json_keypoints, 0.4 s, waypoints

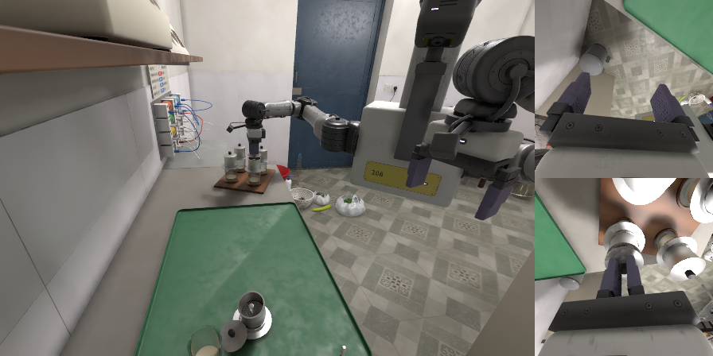R 69 -571 977, 0 0 -100, -76 -66 0, 12. L 475 71 1153, 0 0 -100, -52 -86 0, 94. Base. Camera 908 2 1329, -78 -46 -43, -52 85 2
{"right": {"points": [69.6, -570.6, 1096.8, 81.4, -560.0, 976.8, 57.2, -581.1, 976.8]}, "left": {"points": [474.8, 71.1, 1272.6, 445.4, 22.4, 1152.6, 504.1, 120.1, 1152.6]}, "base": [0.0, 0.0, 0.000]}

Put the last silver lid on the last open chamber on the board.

{"right": {"points": [69.7, -570.4, 1086.1, 79.5, -561.6, 966.1, 59.1, -579.3, 966.2]}, "left": {"points": [474.6, 71.1, 1272.4, 445.2, 22.3, 1152.4, 503.9, 120.0, 1152.5]}, "base": [-0.1, 0.3, 0.000]}
